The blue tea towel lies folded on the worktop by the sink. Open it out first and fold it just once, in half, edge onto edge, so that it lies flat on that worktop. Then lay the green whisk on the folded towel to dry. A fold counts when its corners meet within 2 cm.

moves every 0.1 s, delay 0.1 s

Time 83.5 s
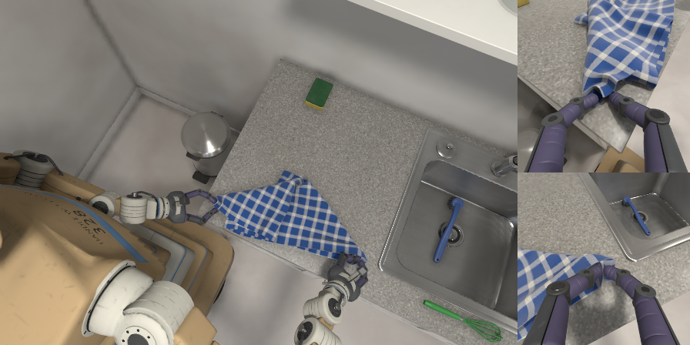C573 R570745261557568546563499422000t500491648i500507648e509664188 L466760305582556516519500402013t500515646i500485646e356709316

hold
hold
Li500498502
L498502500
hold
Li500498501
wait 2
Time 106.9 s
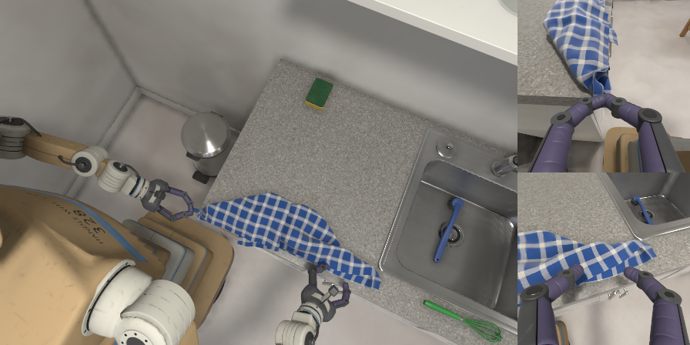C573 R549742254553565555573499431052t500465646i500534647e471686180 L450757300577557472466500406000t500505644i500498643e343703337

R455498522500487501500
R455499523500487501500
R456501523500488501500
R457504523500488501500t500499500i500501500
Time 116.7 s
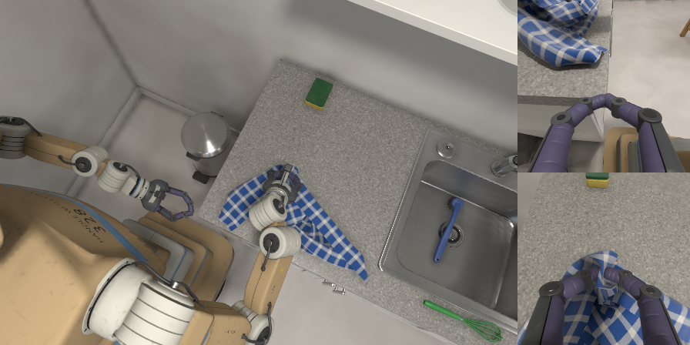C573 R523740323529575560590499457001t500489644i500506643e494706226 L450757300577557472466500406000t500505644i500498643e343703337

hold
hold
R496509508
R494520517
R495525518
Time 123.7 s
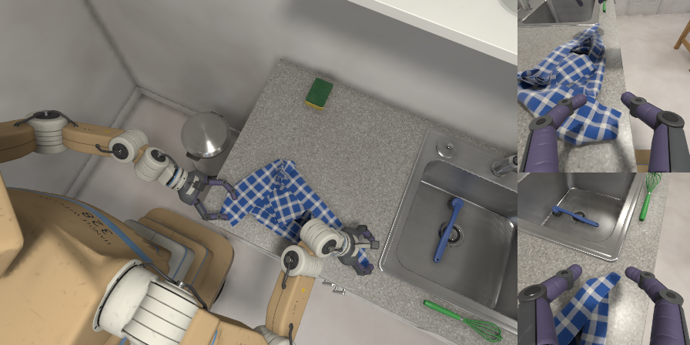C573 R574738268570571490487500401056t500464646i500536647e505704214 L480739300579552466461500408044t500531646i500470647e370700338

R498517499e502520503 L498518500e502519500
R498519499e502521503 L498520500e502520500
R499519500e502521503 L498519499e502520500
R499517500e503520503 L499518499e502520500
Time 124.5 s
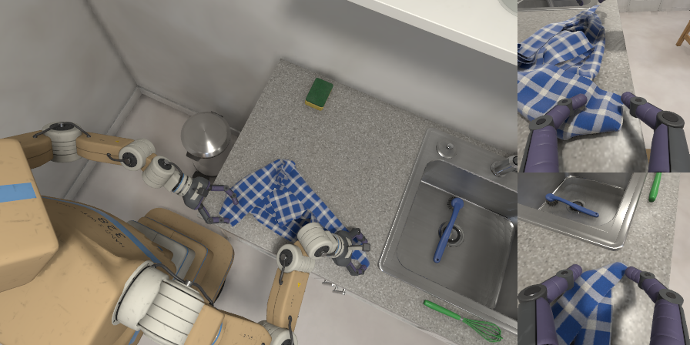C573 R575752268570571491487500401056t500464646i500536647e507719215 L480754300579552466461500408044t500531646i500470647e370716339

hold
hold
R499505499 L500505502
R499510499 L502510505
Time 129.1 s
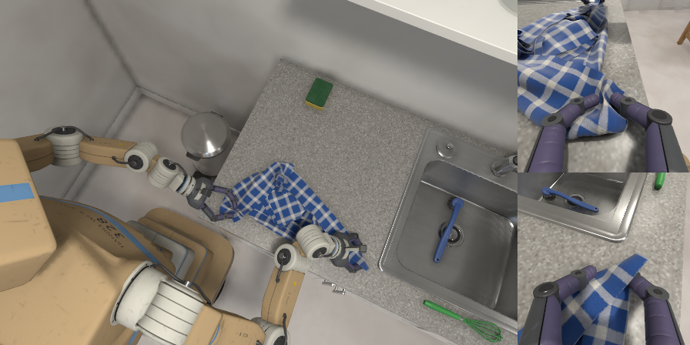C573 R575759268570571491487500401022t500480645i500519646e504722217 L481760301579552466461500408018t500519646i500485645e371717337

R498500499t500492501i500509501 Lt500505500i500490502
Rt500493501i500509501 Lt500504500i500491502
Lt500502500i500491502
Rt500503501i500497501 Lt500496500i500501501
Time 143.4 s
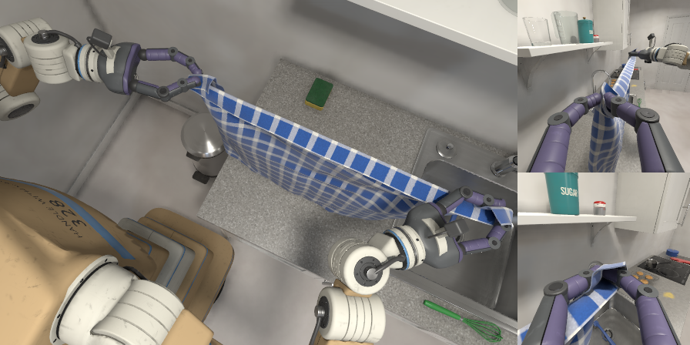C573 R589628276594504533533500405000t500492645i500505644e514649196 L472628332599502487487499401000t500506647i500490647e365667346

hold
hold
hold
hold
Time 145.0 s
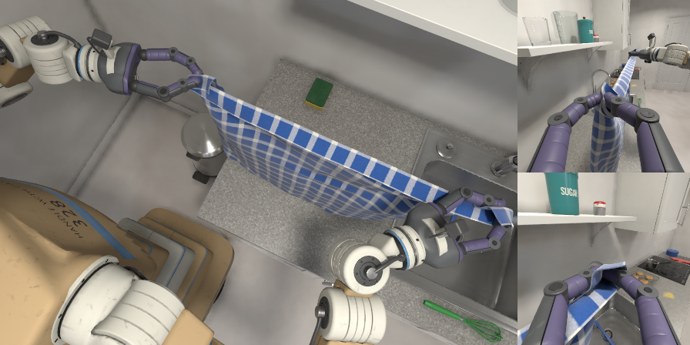C573 R589628276594504533533500405000t500492645i500505645e515649197 L472628332599503487487499401000t500506647i500490647e362663352

R533499539500496502500e527488534 L531501536500490502500
R541499546499496502500t500512494i500485492e531479538 L540503544501488502500
R533499535499497501500t500515493i500481490 L533502537501491502500
R521499523499497501500t500517491i500478487 L521500526500493501500
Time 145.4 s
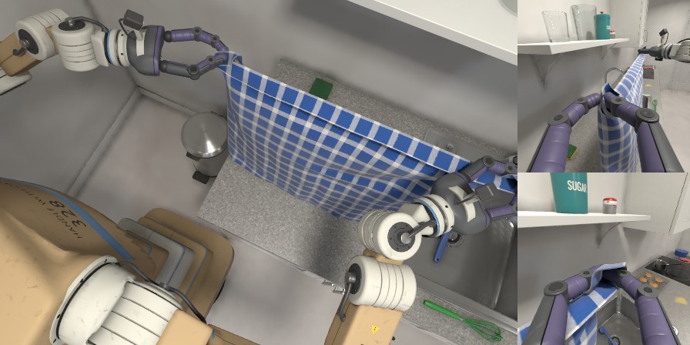C573 R603629292593507536537500407000t500492645i500505644e525641209 L487630348600506500500499400000t500506647i500490647e368655354

R515497517t500519489i500474484e512473515 L515498520500494501500
R516497515500498501500t500522488i500471482e510487520 L515498519500494501500
R518499516t500524486i500469479 L517499521500494501500
R524501523500497501500e504529540 L524501524500493501500
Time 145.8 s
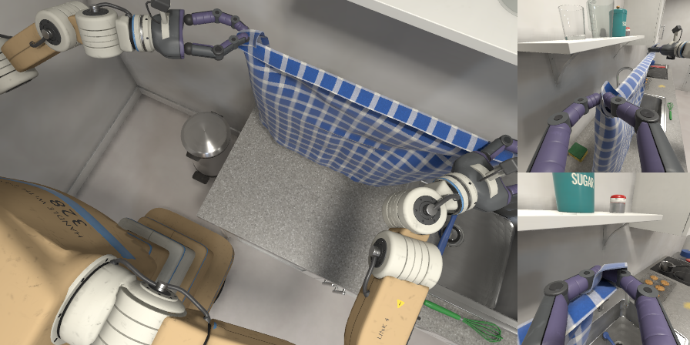C573 R610628298592508538538500408000t500492645i500505644e528635214 L493629356600507507507499400000t500506647i500490647e372652353

R535502534500496501500e502537563 L534501532500490502500
R540504542499495502500 L540503537500488502500e537463483
R526505533499495501500 L527506527501491502500
R507508514 L506509511
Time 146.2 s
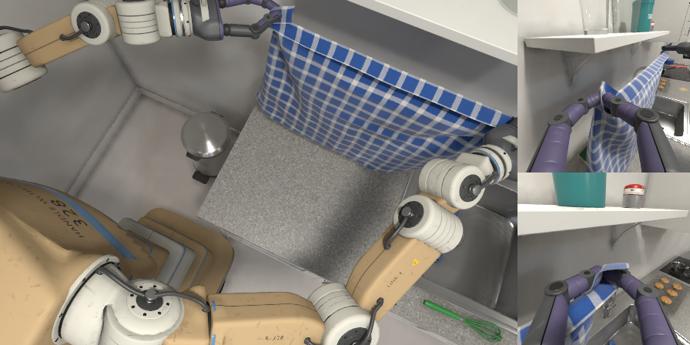C573 R626631314590512543543500410000t500493645i500505644e530644239 L509632371597510520520499402000t500505647i500490647e385639348

R496531500 L494533500
R493558495t500519490i500474485 L492560498
R493580489t500514493i500481490 L492582492e496539483
R491589481t500511495i500485493 L490589482e492540482
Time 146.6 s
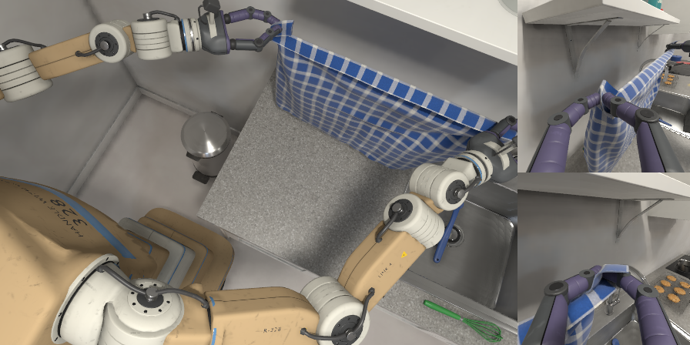C573 R625648314589511544544500410000t500492645i500505644e528650238 L508649371597510521522500402000t500505647i500490647e383647346

R486579469 L484580469
R497497499500500500500t500512494i500484492 L497498499500500500500
hold
hold
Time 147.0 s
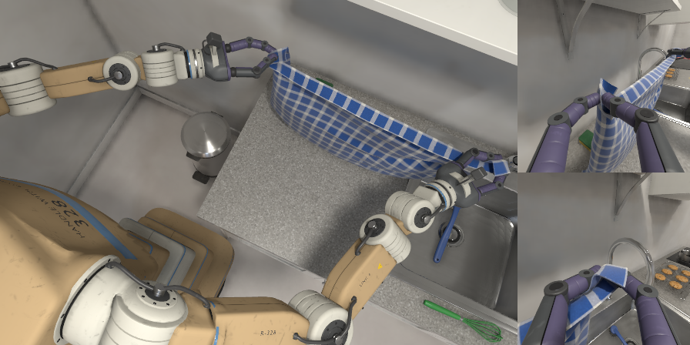C573 R624663310589510544544501410000t500492645i500505645e523659234 L507663368597510521521500402000t500505646i500489648e381655343

R497499501
R499497498
Ri500485492 L498497497
Rt500511495i500486493
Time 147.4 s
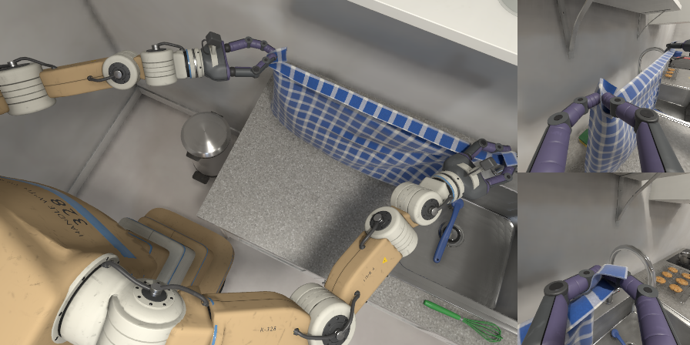C573 R624663311589511544544500410000t500492645i500505645e524657236 L507663369597511521521500402000t500505646i500489648e381655343

hold
hold
hold
hold
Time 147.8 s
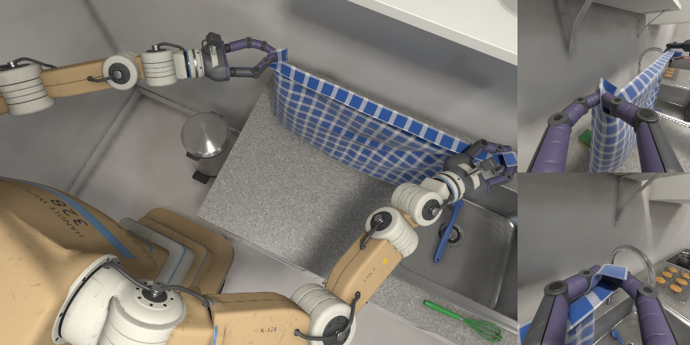C573 R624663311589511544544500410000t500492646i500505645e524657236 L507663369597511521521500402000t500505646i500489648e381655343

hold
hold
hold
hold
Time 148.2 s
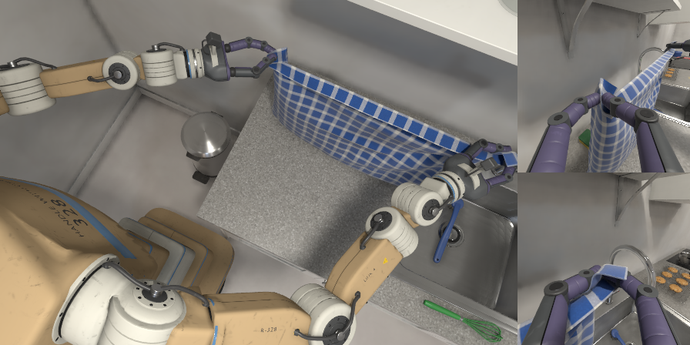C573 R624663311589511544544500410000t500492646i500505645e524657236 L507663369597511521521500402000t500505646i500489648e381655343

hold
hold
hold
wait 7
R492500496 L497501493500501500500
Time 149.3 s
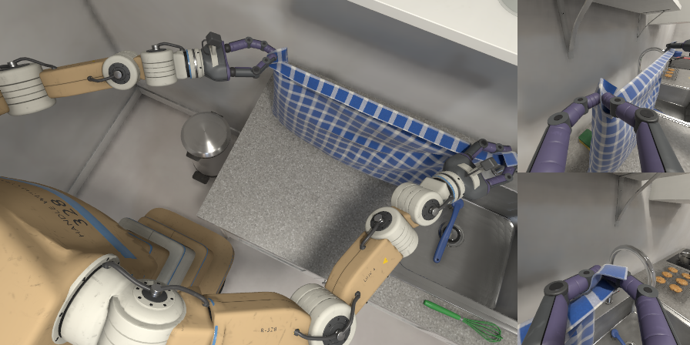C573 R624663311589511544544500410000t500492646i500505645e524657236 L507663369597511521521500402000t500505646i500489648e381655343

R486503492499501501500 L495504487
R482508487499502502500e498502484 L492509481500502500500
R481511483499502502500t500513494i500484492 L490513477500503501500
R482514482499502503500t500515492i500480489 L488516475500504501500
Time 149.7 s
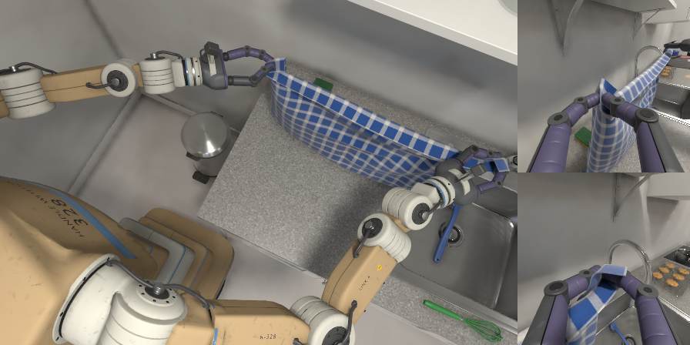C573 R618667306590514542543500410000t500492646i500505645e523658228 L505668362598511518519500402000t500505646i500489648e378660342

R486515481499502503500t500518491i500477487 L487516477500504502500
R488516480499502503500t500520489i500474484 L487517479499504502500
R488517480498502503500t500519490i500475486 L488518479499504502500e493507499
R488517480498503503500t500512494i500484492e491509489 L490518481500504502500
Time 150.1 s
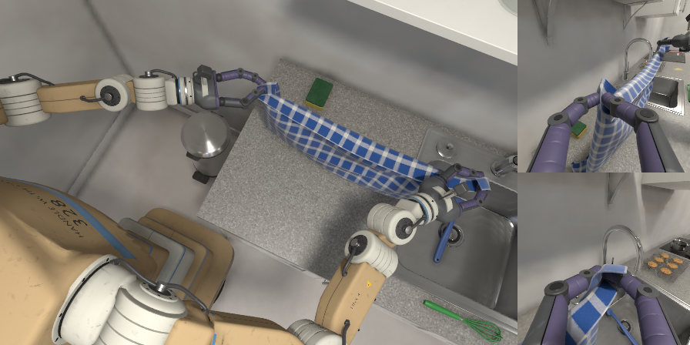C573 R613674298590519540540500408000t500492645i500505645e521659220 L500675353598514513514499401000t500505646i500489648e373666341

R488519480499503503500t500511495i500486493 L490519481500505503500
R489521480499502504500 L489521482500505503500
R490520480499502504500 L489519482500504502500
R498498499500500500500 L498498499500500500500
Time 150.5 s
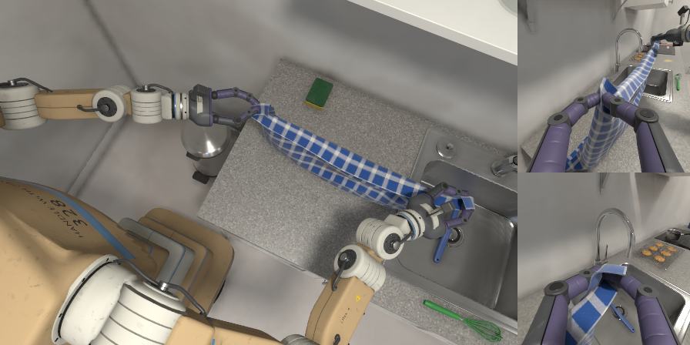C573 R610682291590524537538501407000t500492646i500505645e518661216 L497682347598517509509500400000t500505646i500489648e371669341

hold
hold
hold
hold
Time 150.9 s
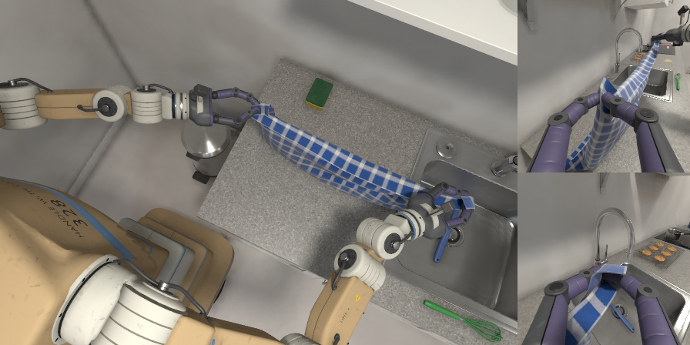C573 R610681292590523537538500407000t500492646i500505645e518662216 L498682347598518508509500400000t500505646i500489648e371669340

hold
hold
hold
hold
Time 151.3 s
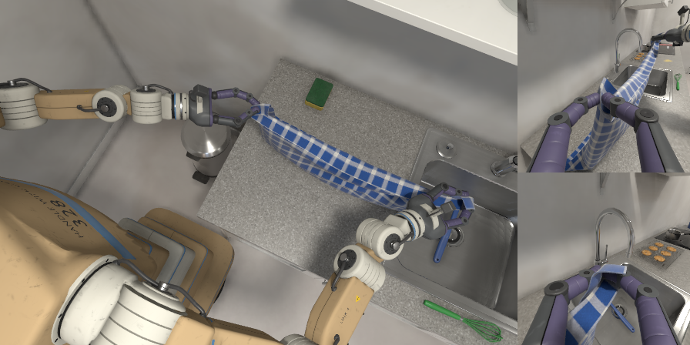C573 R610681292590523537538500407000t500492646i500505645e518662216 L498682347598517508509500400000t500505646i500489648e371669341

hold
hold
hold
hold
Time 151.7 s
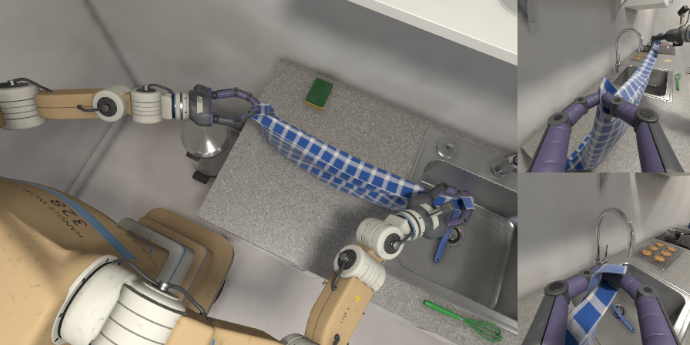C573 R610681292590523537538500407000t500492646i500505645e518662216 L498682347598517508509500400000t500505646i500489648e371669341

hold
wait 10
R498499499t500510495i500487494 L498500500t500475485i500538476
R498500499t500508496i500490496 L498501500t500479488i500533481
Rt500507497i500492497 Lt500482490i500529484
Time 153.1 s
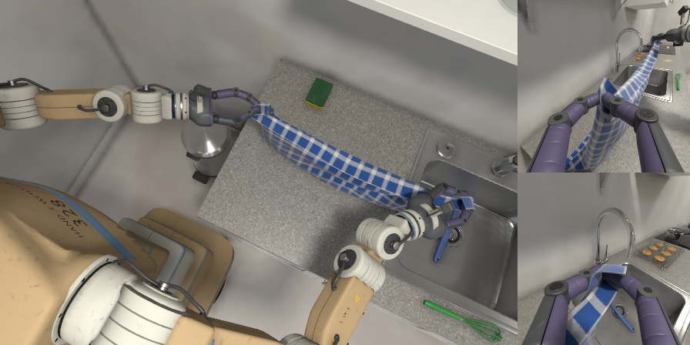C573 R610681292590523537538500407000t500492646i500505645e517662216 L498683347598518509509500400000t500505646i500489648e371669340

Rt500506497i500494497 Lt500484492i500526487
Rt500505498i500494498 Lt500486493i500524488
Ri500495498 Lt500487493i500522489
Rt500505498 Lt500487494i500521490
Ri500496498 Lt500488494
Rt500504498i500496499 L498498499i500520491
L498498498t500489495i500519491
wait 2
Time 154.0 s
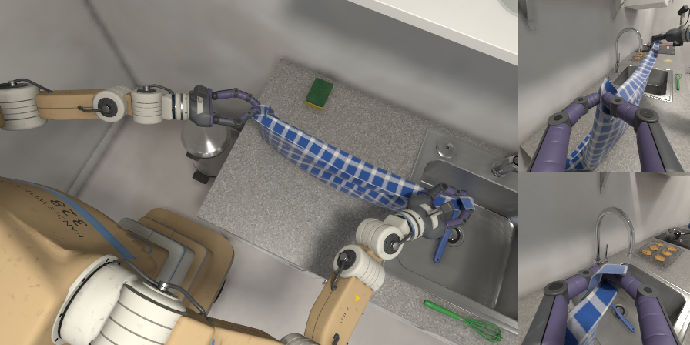C573 R610682292590523537538500407000t500491646i500506645e517662216 L498683347598517508509500400000t500505646i500489648e371669340

Li500518492
hold
R498500499e498508505 L498500499
R498505500e489526510 L497505499e502506500
R498513500e483543516 L497513499e502513500
R498520499i500497499e480550520 L498520500e503519499
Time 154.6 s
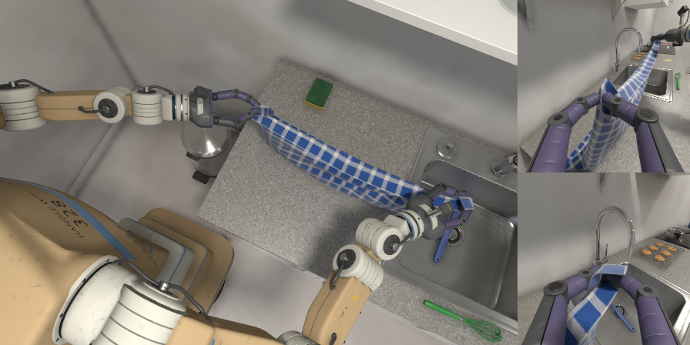C573 R610683292590523537538500407000t500491646i500506645e515666217 L498684346598517508509500400000t500505646i500489648e371670340

R498526499e479551523 L498526500e503523497
R498525499e483544521 L498525499e503523497
R498521499e488537518 L498521499e503521499
R498518499e490532516 L498519499e503519500
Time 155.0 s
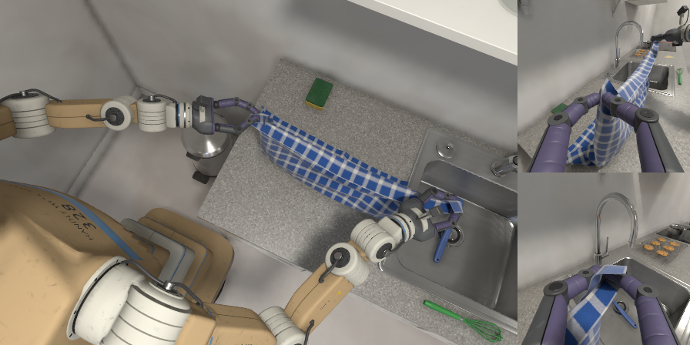C573 R610693292590523537538500408000t500491646i500506645e507686225 L497694347598517508509500400000t500505646i500489648e371680340

R498518499e492530516 L498519499e503519500
R498518499e492530516 L498519500e503520499
R498519499e491531519 L498520500e503521499
R498519499e490530522 L498520499e503520500
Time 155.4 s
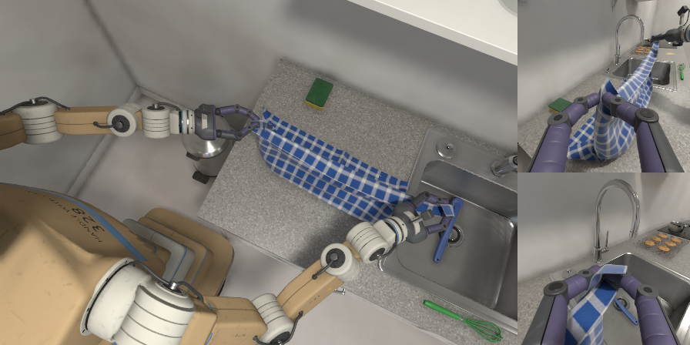C573 R610702292590523537538500408000t500491646i500506645e503699230 L497703347598517508509500400000t500505646i500489648e371688340

R498516500e491528523 L498516499e503519501
R499508500e493522522 L498508499e502514502
hold
Re498502509
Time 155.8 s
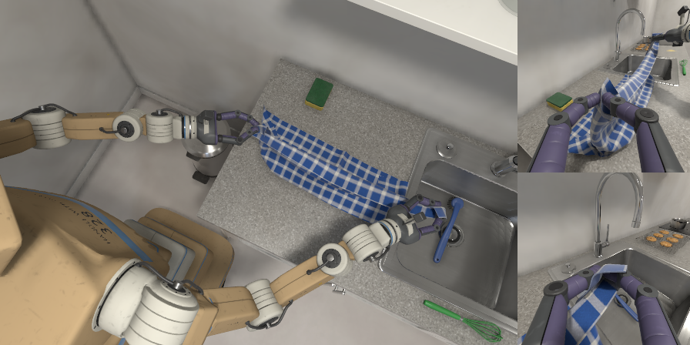C573 R610709292590523537538500408000t500491646i500506645e499712240 L497710346598517508509500400000t500505646i500489648e371697340

R498497498
hold
hold
L499499500
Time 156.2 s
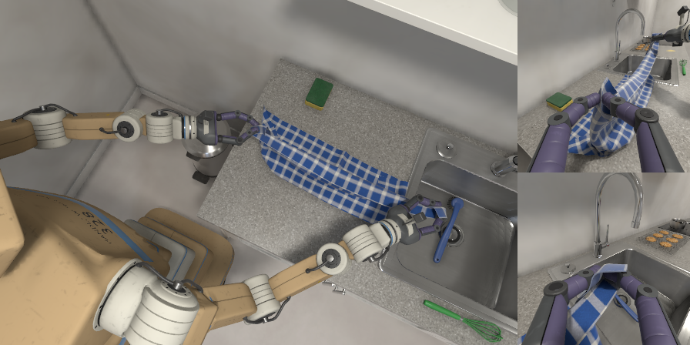C573 R610709292590523537538500408000t500491646i500506645e498712240 L497710346598517508509500400000t500505646i500489648e371697340

hold
hold
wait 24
R496501495500501501500 L496502495500501500500
R494505490499501502500 L494505490500502501500
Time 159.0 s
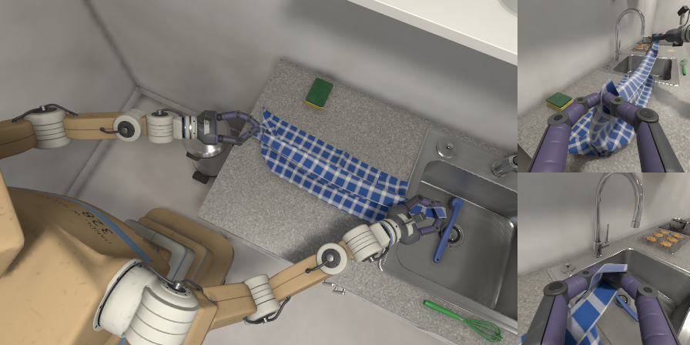C573 R610709292590523537538500407000t500491646i500506645e498712240 L498710347598517508509500400000t500505646i500489648e371697340

R491509484499502503500 L491510485500504503500
R489511480499503504500 L489512482500505504500
R488513479498504505500 L488514480500505504500
R489514479498504505500 L488514479500505503500
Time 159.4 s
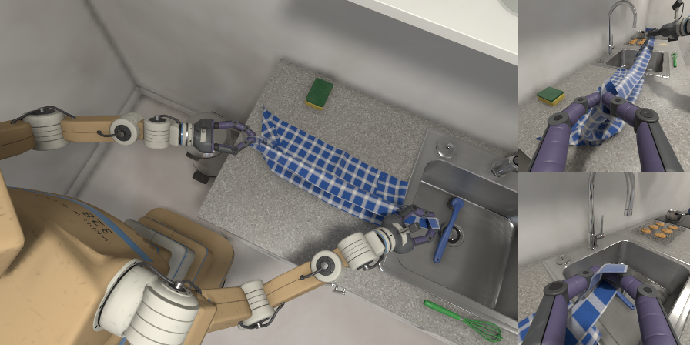C573 R607714285590528534535501406000t500491646i500506645e495714238 L494715340598522503503500400000t500505646i500489648e368698340

R489515479498503505500 L488515480500505504500
R489515478498503505500 L488515480500505504500
R489515479498503505500 L489514481500505504500e497501501
R489516479498504505500 L489515480500506504500
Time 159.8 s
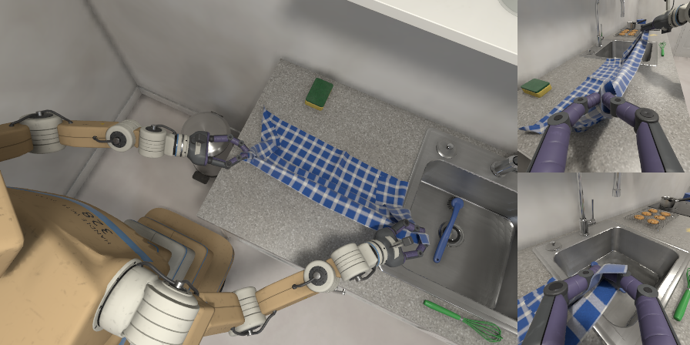C573 R602722275589537528530500405000t500491646i500506645e489717233 L490723330596528495495500400000t500505646i500489648e365702339

R489515480498504505500 L489516481500506504500
R489515481498504505500e493502491 L489517481500505504500
R490515481499503505500 L489516480500505504500
R490516481499503505500 L489516480501505504500
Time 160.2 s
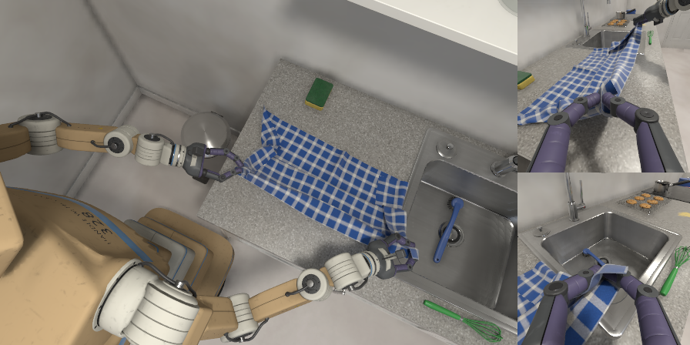C573 R598729267587544522525500403000t500491646i500506645e485718229 L485730322594533488488499401000t500505646i500489648e363703338

R490517481499504505500 L489516481501504503500
R490517481499505505500 L489517482501504504500
R490516482499504504500 L489517482501504504500e499502498
R490517482499504504500 L489517483501504504500
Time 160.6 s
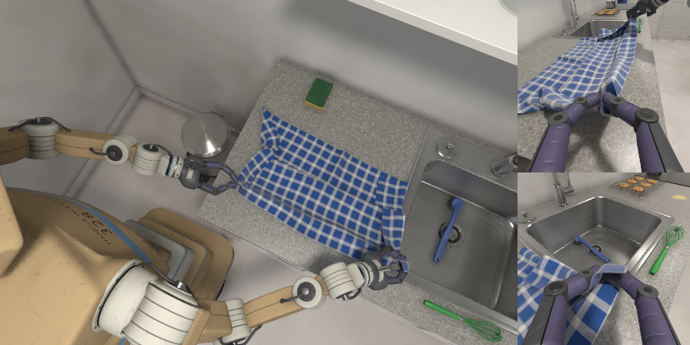C573 R595736261585549517520500402000t500491646i500506645e482719228 L482737315591538484483500402000t500505647i500489648e362705337

R490517481499504505500 L489517483501504504500
R491517481499504505500 L490518483501504504500
R491518480499504505500 L490519482501504504500
R491518481499504505500 L490518483500504504500
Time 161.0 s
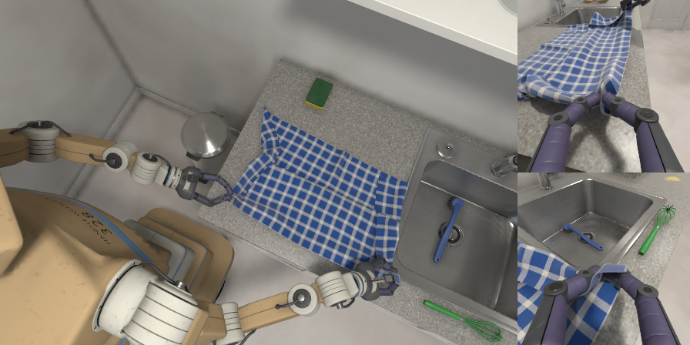C573 R591744253583555512514500401000t500491646i500506645e478719226 L478745308588543480477500403000t500505647i500489648e361706335

R490519482499504505500e496500494 L490518484501504504500
R490519483499504505500 L490518483501504503500
R493515486499504503500 L492514485501503503500
R495510490500503503500 L493510488500503502500
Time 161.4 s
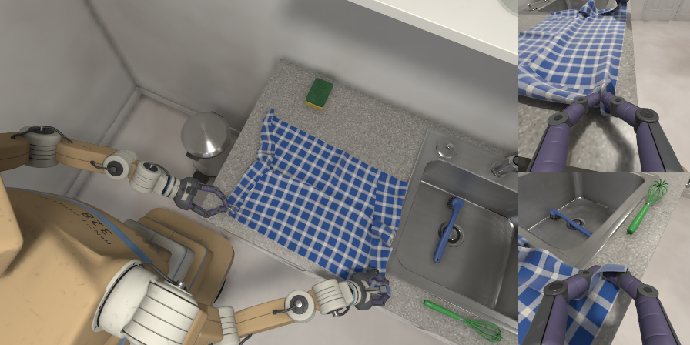C573 R588753245579561507509500400000t500491646i500506645e476720223 L474754301584548475472500404000t500505647i500489648e361708333

R497504495 L496504494
R498500498 L498501498
hold
hold
hold
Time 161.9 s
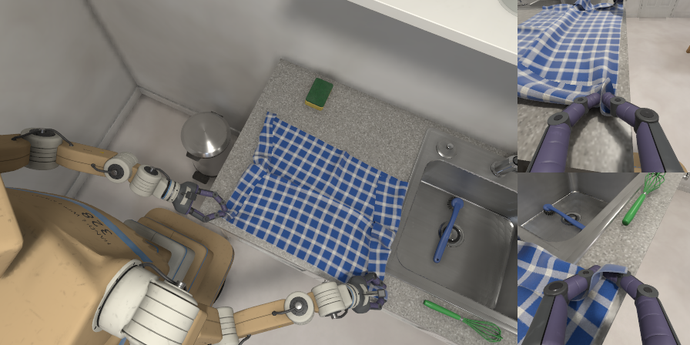C573 R587755243578562505507500400000t500491646i500506646e475720223 L473756299583549474470499405000t500505647i500489648e361709331

hold
hold
R500498500 L499499500
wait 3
R496496503
R493495506
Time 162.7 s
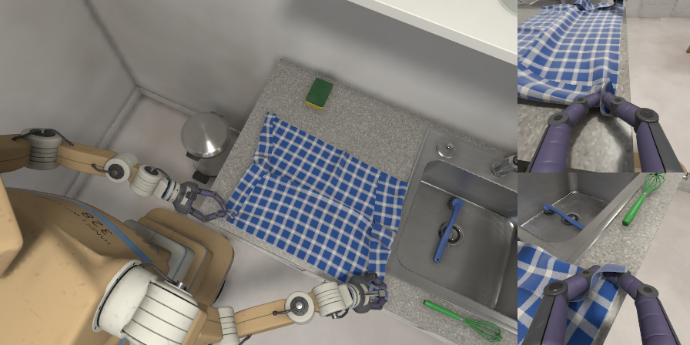C573 R587755244578562505507500400000t500491646i500506646e475720224 L474756299583549474470499405000t500505647i500489648e361709331

R489495510
R487496512
R486497513
R487499512
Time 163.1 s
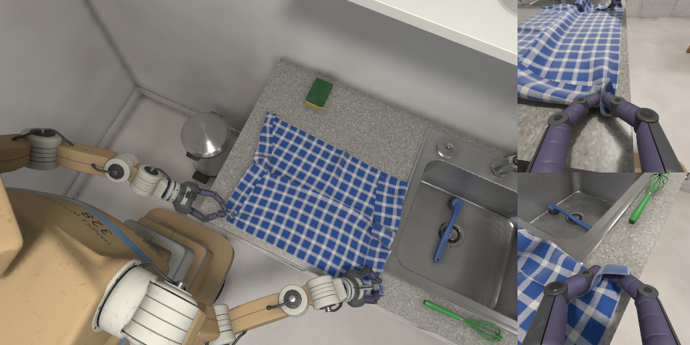C573 R583754248578562506507500400000t500491646i500506646e473720224 L474756299583549474470499405000t500505647i500489648e361709331

R486502512
R487503511
R489504510
R492504507
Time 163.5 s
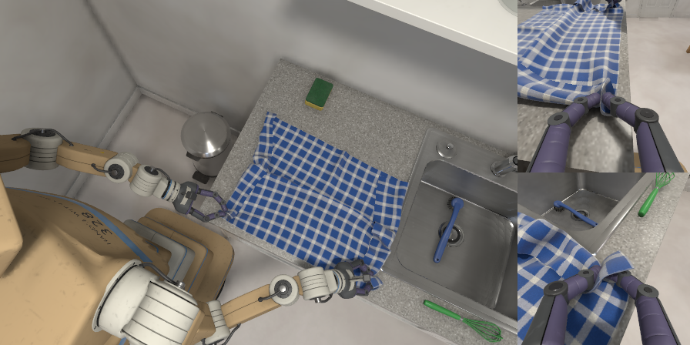C573 R578756253578562506507500400000t500491646i500506646e469721226 L474756299583549474470499405000t500505647i500489648e361709331

R495502504t500500499i500501499
Rt500492500i500508500
Rt500488501i500513501
Rt500489501i500513501
